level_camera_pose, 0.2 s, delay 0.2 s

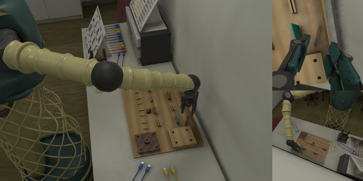R 234 1114 990, 5 98 17, 95 1 -32, 40. Base. Camera 2068, -3 70 72, 100 5 0
R559778497505598517595501468040 B500500500

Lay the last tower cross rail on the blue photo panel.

R559782498505598517595500468040
